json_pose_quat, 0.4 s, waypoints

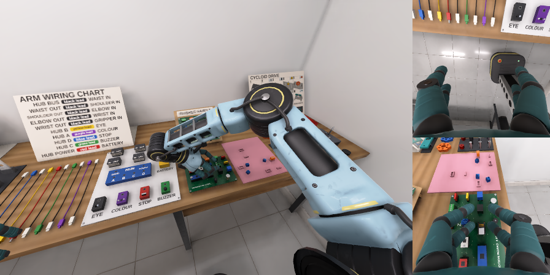R 448 -172 876, -6 -75 -66, -100 10 -2, 22, tips 19 -19 131, 19 19 131, -19 19 131, -19 -20 131. L 333 360 991, 0 0 -100, 0 -100 0, 112, tips 19 66 131, 19 -66 131, -19 -66 131, -19 66 131. Base. Camera 133 -28 1303, 72 -27 -63, -35 -94 0
{"right": {"position": [0.448, -0.172, 0.876], "rotation": [0.300, 0.609, -0.677, 0.285], "gripper": 0.022, "thumb": [0.019, -0.019, 0.131], "index": [0.019, 0.019, 0.131], "middle": [-0.019, 0.019, 0.131], "ring": [-0.019, -0.020, 0.131]}, "left": {"position": [0.333, 0.360, 0.991], "rotation": [0.000, 1.000, 0.000, -0.001], "gripper": 0.112, "thumb": [0.019, 0.066, 0.131], "index": [0.019, -0.066, 0.131], "middle": [-0.019, -0.066, 0.131], "ring": [-0.019, 0.066, 0.131]}, "base": [0.000, 0.000, 0.000]}

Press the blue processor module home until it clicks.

{"right": {"position": [0.451, -0.149, 0.868], "rotation": [0.170, 0.652, -0.720, 0.165], "gripper": 0.009, "thumb": [0.019, -0.011, 0.132], "index": [0.019, 0.012, 0.131], "middle": [-0.019, 0.012, 0.131], "ring": [-0.019, -0.013, 0.131]}, "left": {"position": [0.333, 0.360, 0.990], "rotation": [0.000, 1.000, 0.000, -0.002]}}
